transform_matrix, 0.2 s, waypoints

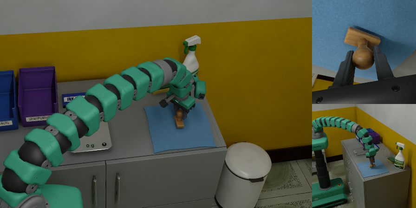R 500 -633 69, 11 -15 -98, 80 60 0, 30. Camera -770 -154 1394, 70 -20 -69, -21 -98 8
matrix: -0.586 0.803 0.109 0.500 0.790 0.596 -0.145 -0.633 -0.181 0.001 -0.983 0.069; gripper: 0.030

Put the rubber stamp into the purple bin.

matrix: -0.596 0.795 0.110 0.506 0.782 0.606 -0.144 -0.616 -0.181 0.001 -0.983 0.110; gripper: 0.016
